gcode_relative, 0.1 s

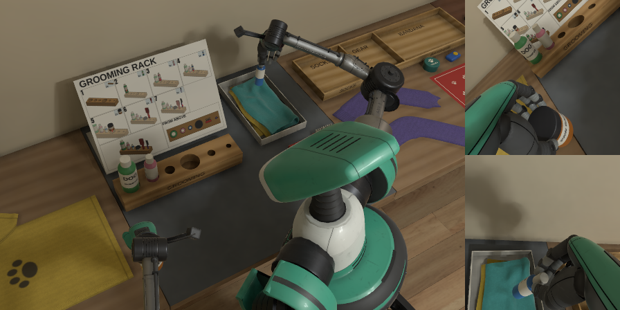R 491 -539 189, 9 3 -100, 39 -92 1, 9, tips 14 34 124, 21 59 125, 4 58 126, -12 52 121, -27 54 109. L 430 178 138, 0 0 -100, -77 63 0, 50, tips 15 -17 124, 21 -81 125, 4 -82 125, -13 -75 122, -28 -77 110. Base. Camera -15 642 1272, 29 -57 -77, -88 -48 3

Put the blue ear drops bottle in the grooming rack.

T1 G91 G1 X0.0 Y15.6 Z0.7 A0.3 B-0.1 C1.9 S0.0
T1 M100 (thumb) 0.3 -1.0 0.8
T1 M100 (index) 0.6 1.4 0.0
T2 G91 G1 X0.0 Y0.0 Z0.0 A0.0 B0.0 C0.0 S34.8
